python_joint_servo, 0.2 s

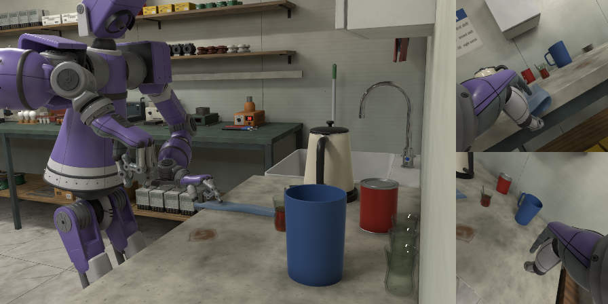R joints 86 95 -80 121 78 -49 19, 389 -371 205, 0 0 -100, 98 20 0, 11, tips 15 28 124, 15 65 125, 7 43 74, -10 40 66. L joints 12 48 -73 118 -71 -58 110, 308 89 -2, 61 -22 -76, -76 8 -64, 41, tips 15 -9 125, 15 -85 126, 6 -44 74, -10 -40 66. Torso joints 527. Camera 888 -1010 415, -42 89 -20, 91 42 -4
right.servo_j([1.497, 1.657, -1.399, 2.106, 1.353, -0.862, 0.325])
right.gripper.move(0.011)
right.move_thumb(0.015, 0.028, 0.124)
right.move_index(0.015, 0.065, 0.125)
right.move_middle(0.007, 0.043, 0.074)
right.move_ring(-0.010, 0.040, 0.066)
left.servo_j([0.203, 0.843, -1.267, 2.066, -1.240, -1.015, 1.919])
left.gripper.move(0.041)
left.move_thumb(0.015, -0.009, 0.125)
left.move_index(0.015, -0.085, 0.126)
left.move_middle(0.006, -0.044, 0.074)
left.move_ring(-0.010, -0.040, 0.066)
torso.move(0.527)

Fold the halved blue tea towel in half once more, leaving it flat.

right.servo_j([1.497, 1.657, -1.399, 2.105, 1.353, -0.862, 0.325])
right.move_index(0.014, 0.066, 0.125)
right.move_middle(0.006, 0.043, 0.074)
right.move_ring(-0.010, 0.041, 0.066)
left.gripper.move(0.038)
left.move_thumb(0.015, -0.013, 0.125)
left.move_index(0.015, -0.084, 0.126)
left.move_ring(-0.010, -0.040, 0.067)
